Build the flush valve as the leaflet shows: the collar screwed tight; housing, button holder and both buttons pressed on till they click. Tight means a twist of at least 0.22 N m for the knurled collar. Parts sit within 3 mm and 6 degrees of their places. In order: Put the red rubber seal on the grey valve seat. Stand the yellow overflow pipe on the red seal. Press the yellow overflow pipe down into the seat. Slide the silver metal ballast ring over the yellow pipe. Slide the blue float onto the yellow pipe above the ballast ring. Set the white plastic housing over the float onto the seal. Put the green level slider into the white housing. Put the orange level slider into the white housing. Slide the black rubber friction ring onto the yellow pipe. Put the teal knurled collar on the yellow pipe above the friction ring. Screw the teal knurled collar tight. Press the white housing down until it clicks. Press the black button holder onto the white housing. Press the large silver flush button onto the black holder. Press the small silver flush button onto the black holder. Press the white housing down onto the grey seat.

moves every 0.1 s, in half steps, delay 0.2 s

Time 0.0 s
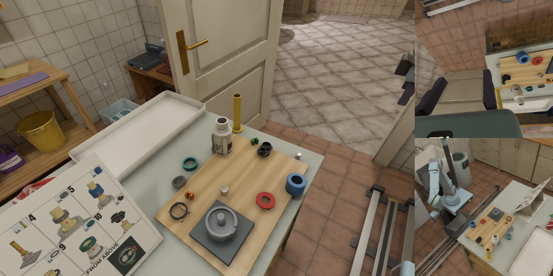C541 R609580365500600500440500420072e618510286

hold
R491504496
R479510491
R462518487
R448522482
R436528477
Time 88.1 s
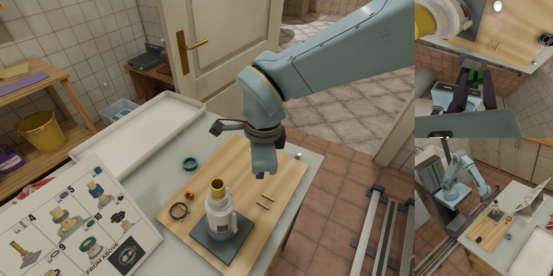C541 R520594332501600499508501600024e567500281

R486502460500536500500
R484500461502536500500
R484502461502536500500
R483506465500532500500
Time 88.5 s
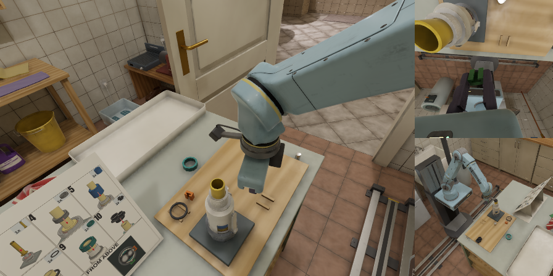C541 R518594323500600499534501594024e566499275

R474518478500524500500
R463530493500514500500
R461538502
R470538505500502500500
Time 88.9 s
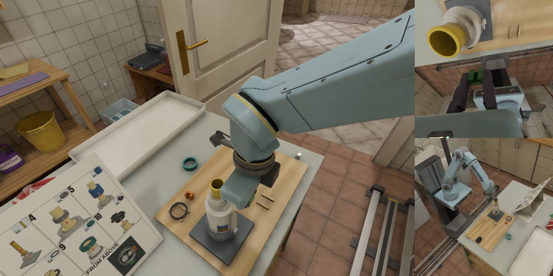C541 R513596315500600500558500581024e563500269

R483534506e477520514
R495528503
R500514500
R500504500
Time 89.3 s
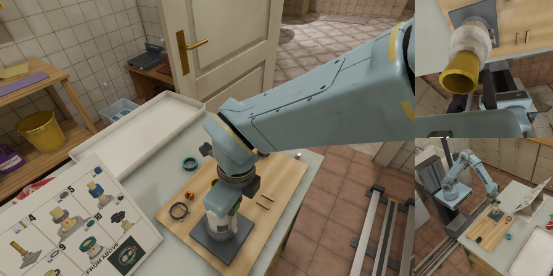C541 R506604316501600500561500579024e555506271

hold
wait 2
R502502500
R506504499500500502500
R504508499
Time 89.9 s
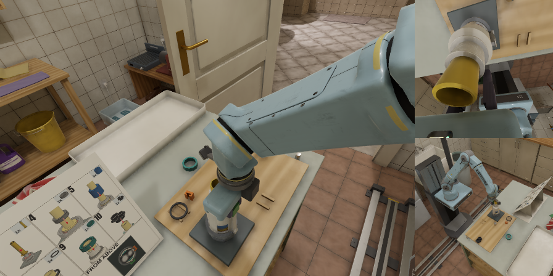C541 R506606316501600500561500579024e554507272

R502510500
R500508500
hold
hold
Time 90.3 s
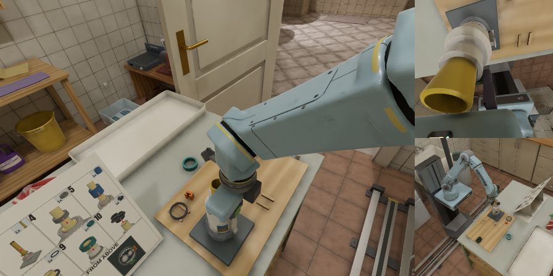C541 R507608316500600500561500579024e554507272

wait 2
R500500498
R500502498
R500504498
R500506498500500498500
R500506500
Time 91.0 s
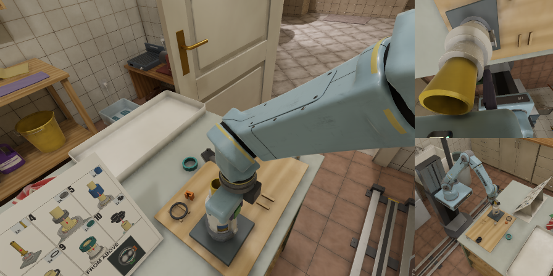C541 R507608316500600500561500579024e554507272

R500506500
R502506500
R502506500
R500506500
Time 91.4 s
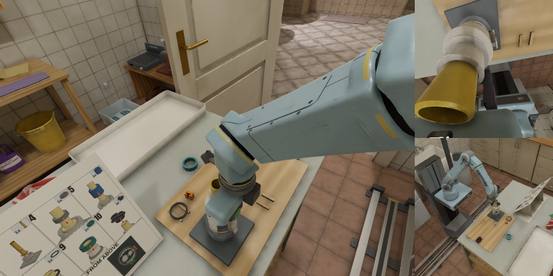C541 R507609316501600500561500579024e553508272

R500508500
R500508500
R502506500
R502504500
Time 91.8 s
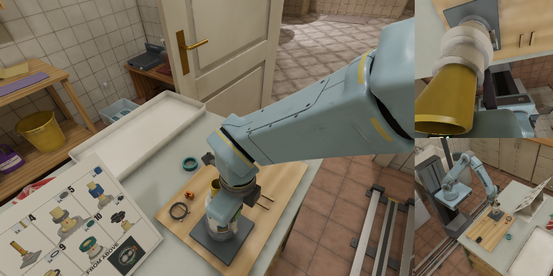C541 R507611315501600500561500579024e553508272

R500506500
R500506500
R500506500
R500504500
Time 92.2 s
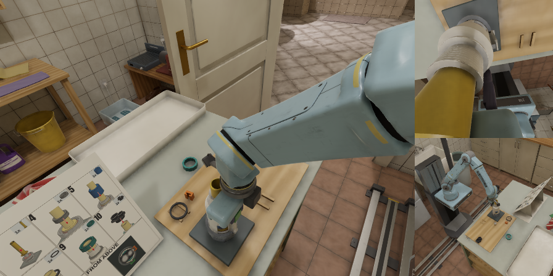C541 R507612315501600500561500579024e552509272

R500506500
hold
R500502500
hold
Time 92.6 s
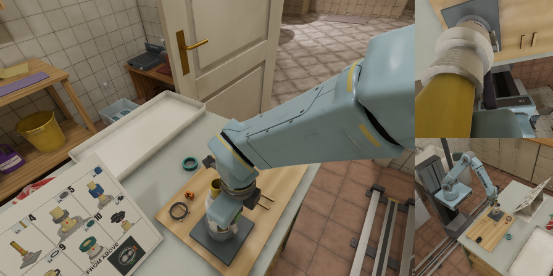C541 R507613315501600500561500579024e551509272

hold
R500500500500500500514
hold
hold
hold
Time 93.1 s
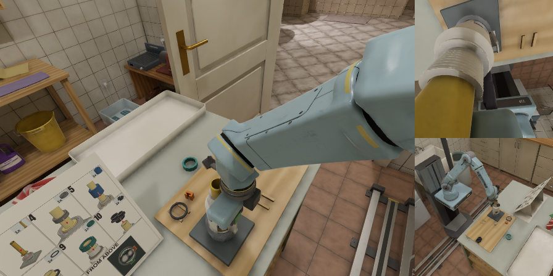C541 R507614315501600500561500579029e551509273

hold
R500500502
R502500501
R504500501
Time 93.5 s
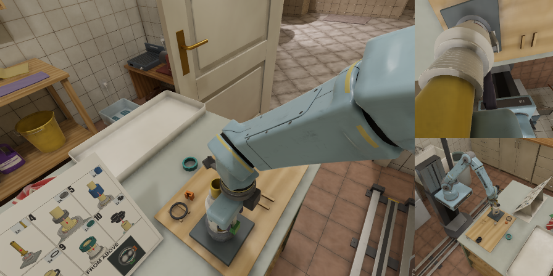C541 R507614315501600500561500579038e551509273

R504498501
hold
hold
hold
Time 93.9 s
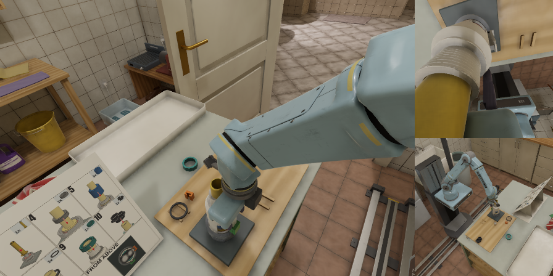C541 R508613316501600500561500579038e552509273

R501484498
R501466498
R504448499
R506438500
R506424500
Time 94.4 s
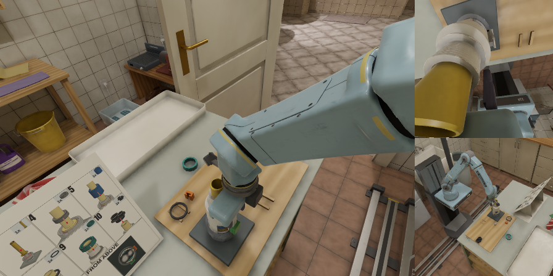C541 R508610315500600500561500579038e554507272

R504418499500498500500
R503428503500492500500
R506444509500486500500
R505464513502476500500
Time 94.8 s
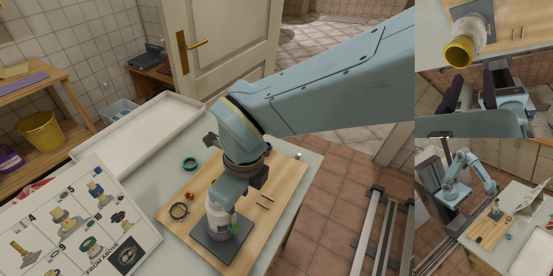C541 R509594315500600500560500580038e562501269

R504480516500466500500
R504488516500462498500
R504492517500462500500
R504494517500460500500
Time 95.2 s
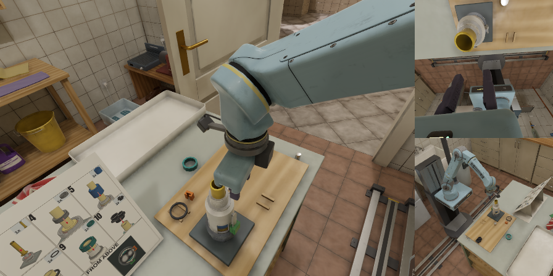C541 R510585318500600500545500589038e567498271

R505494521500462500500
R503494520500462500500
R505492519500462500500
R507494519500462500500
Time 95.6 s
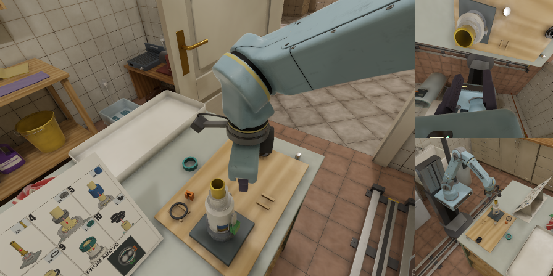C541 R511583322500600500517500599038e568498274

R507494521500462500500
R505494521500462500500
R503492520500462500500
R505492519500462500500
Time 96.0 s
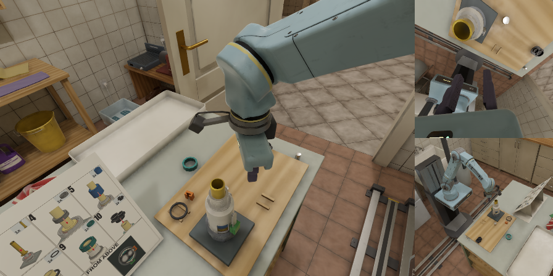C541 R513582326500600500491500600038e570498278

R505492519500462500500
R505494519500462500500
R502498516500466500500
R500500508500480500500
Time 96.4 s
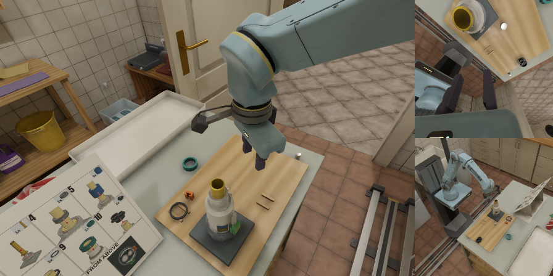C541 R514580331500600500459500591038e571498281

R499500502
hold
hold
R500502506502484500500
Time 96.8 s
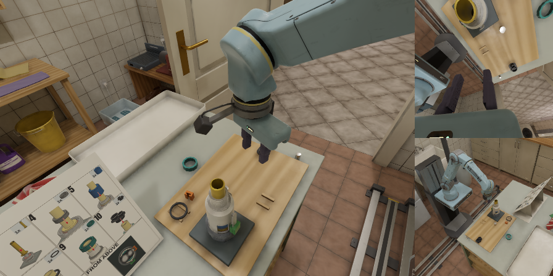C541 R514580333500600500444500583038e571498283

R499504513502466500500
R498504515502462500500
R495504514502462500500
R495504512502462500500
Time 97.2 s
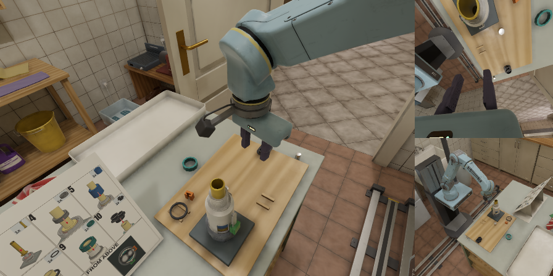C541 R514580335500600501432499573038e571498284

R495506514502462500500
R497508513502462501500
R495510512502462501500
R495510512502462500500
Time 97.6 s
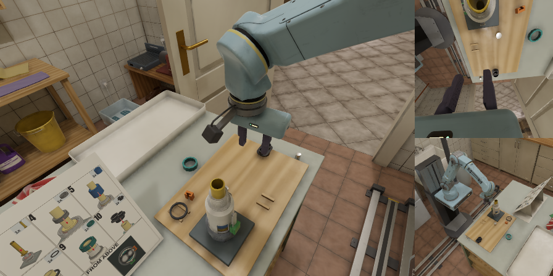C541 R513581337500600502416498554038e571499287

R495510512502462500500
R497506511502462500500
R497504511504462499500
R495506514504462499500
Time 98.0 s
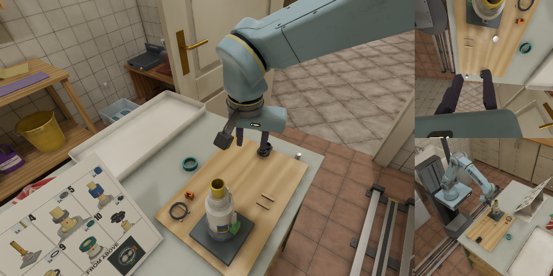C541 R512583340498600504403498523038e570500290

R493506512502462500500
R495506514502462500500
R495508512502462501500
R495508514502462501500
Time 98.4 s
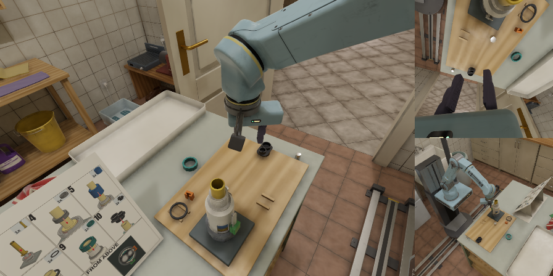C541 R511584343498600505400498497038e570501293

R497506513502462500500
R497506513502462500500
R497506511502464500500
R495506514502462500500
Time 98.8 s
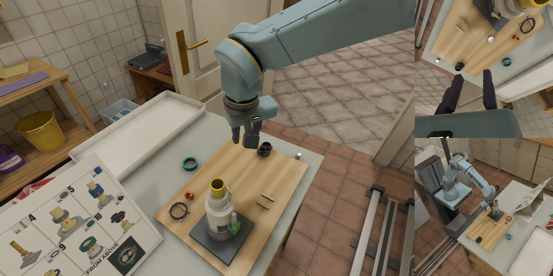C541 R509586346496600506406498465038e571502296

R495508514502462500500
R495508512502462500500
R494506510502462501500
R494506508502462501500
